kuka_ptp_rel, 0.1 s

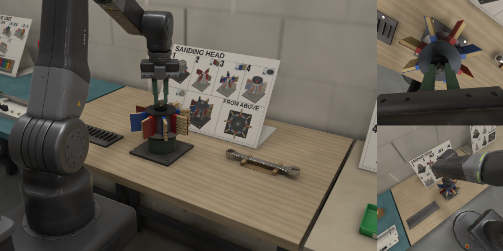R joints -12 29 93 0 58 159, 509 24 178, 0 0 -100, 53 -85 0, 18. Torso joints 477. Base. Camera -416 -582 603, 79 44 -42, 49 -87 1

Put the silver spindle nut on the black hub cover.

GRIP(29.0)
